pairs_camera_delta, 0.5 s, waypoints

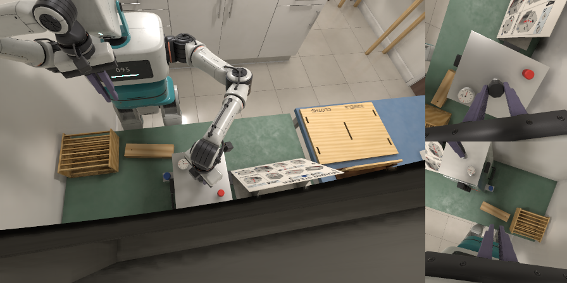R -319 -142 638, -2 45 89, -95 28 -16, 12. L -40 130 754, -8 38 92, 66 71 -24, 39. Base. Camera 1056, 8 -39 -92

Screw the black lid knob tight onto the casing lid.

L: position x=+0 y=+3 z=+5 grip=-10
